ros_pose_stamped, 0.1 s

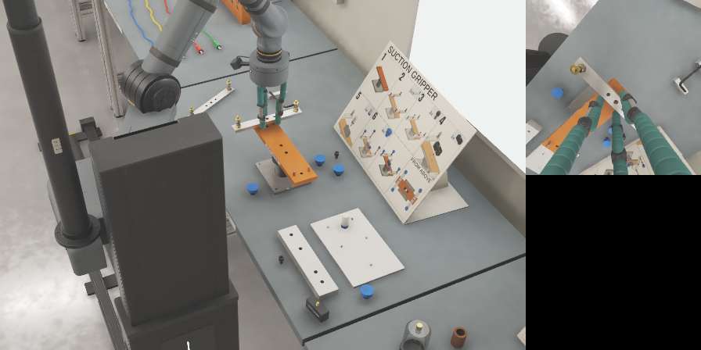R 288 -405 123, 1 0 -100, 100 -1 1, 36. Base. Camera -1055 227 1273, 67 -31 -67, -41 -91 0
pose: {position: {x: 0.2880, y: -0.4054, z: 0.1228}, orientation: {x: 0.709, y: 0.705, z: 0.002, w: 0.002}}
gripper: {position: 0.0357}
base: {forward: 0.0000, left: 0.0000, turn_left: 0.000}

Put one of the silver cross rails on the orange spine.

pose: {position: {x: 0.2882, y: -0.4052, z: 0.1214}, orientation: {x: 0.709, y: 0.705, z: 0.002, w: 0.002}}
gripper: {position: 0.0003}
